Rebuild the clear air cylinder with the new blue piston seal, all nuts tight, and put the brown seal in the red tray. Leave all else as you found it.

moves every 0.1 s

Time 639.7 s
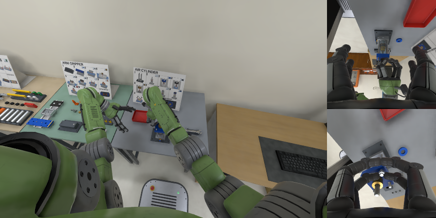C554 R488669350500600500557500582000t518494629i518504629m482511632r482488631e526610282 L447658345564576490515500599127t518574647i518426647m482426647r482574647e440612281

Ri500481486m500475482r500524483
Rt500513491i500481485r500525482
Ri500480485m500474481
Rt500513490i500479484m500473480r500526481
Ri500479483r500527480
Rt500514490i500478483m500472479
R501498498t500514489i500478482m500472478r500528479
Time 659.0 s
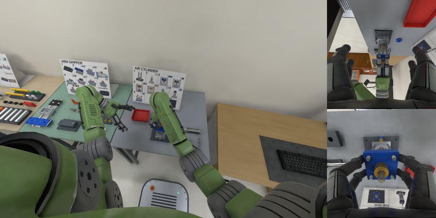C554 R497668340500600500401500515062t518461646i518539646m482539646r482461647e532626274 L447654345564576490515500599127t518574647i518426647m482426647r482574647e440609281

R500494499
R501495499
R501496499
hold
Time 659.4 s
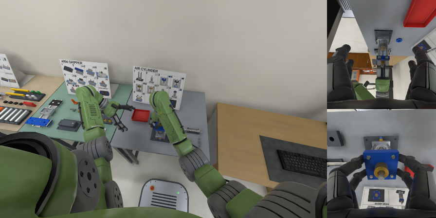C554 R497666340500600500401500515062t518461646i518539646m482539646r482461647e532626274 L447654345564576490515500599127t518574647i518426647m482426647r482574647e440609281

hold
hold
R501497498
R501495498
R501493498
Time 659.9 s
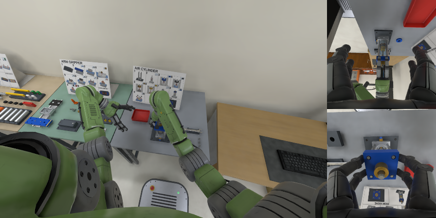C554 R497666340500600500401500515062t518461646i518539646m482539646r482461647e532625274 L447654345564576490515500599127t518574647i518426647m482426647r482574647e440609281

R501492499
R501491499
R501491499
R501491498
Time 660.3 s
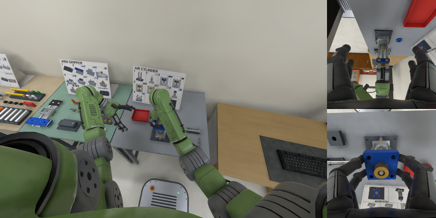C554 R497663340500600500401500515062t518461646i518539646m482539646r482461647e531624275 L447654345564576490515500599127t518574647i518426647m482426647r482574647e440609281

R501491498
R501490499
R501490499
R501490499
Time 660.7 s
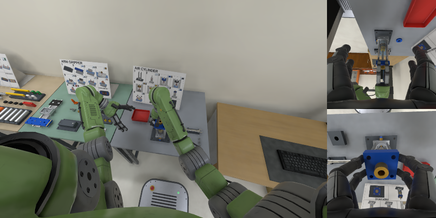C554 R497660340500600500401500515062t518461646i518539646m482539646r482461647e531622275 L447654345564576490515500599127t518574647i518426647m482426647r482574647e440609281

R501491499
R501491499
R501491499
R501491499
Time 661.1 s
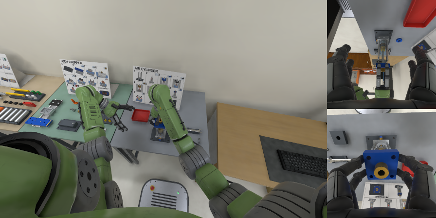C554 R497656340500600500401500515062t518461646i518539646m482539646r482461647e531620276 L447654345564576490515500599127t518574647i518426647m482426647r482574647e440609281

R501491499
R501490498
R501490498
R501491499
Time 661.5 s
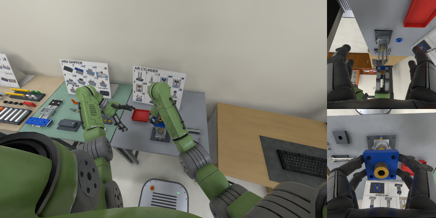C554 R497653340500600500401500515062t518461646i518539646m482539646r482461647e531617276 L447654345564576490515500599127t518574647i518426647m482426647r482574647e440609281

R500491499
R501492499
R501495499
hold
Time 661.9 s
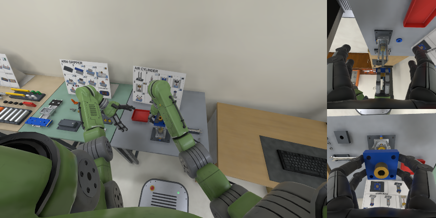C554 R497651340500600500401500515062t518461646i518539646m482539646r482461647e531615276 L447654345564576490515500599127t518574647i518426647m482426647r482574647e440609281

hold
R501498498
hold
hold
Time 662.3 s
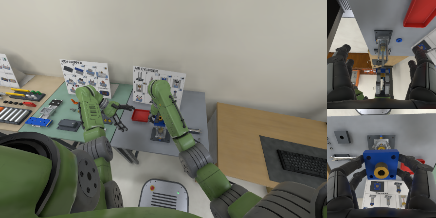C554 R497650340500600500401500515062t518461646i518539646m482539646r482461647e531615276 L447654345564576490515500599127t518574647i518426647m482426647r482574647e440609281

R503498498
R506497497500499500500
R512496495500497500500
R517496494500495500500
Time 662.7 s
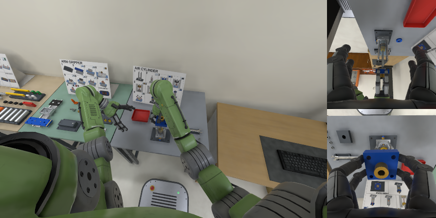C554 R500649339500600500401500512062t518461646i518539646m482539646r482461647e532615275 L447654345564576490515500599127t518574647i518426647m482426647r482574647e440609281

R522497491500493500500
R526498489500492500500
R527499488500490499500
R527499488500489499500
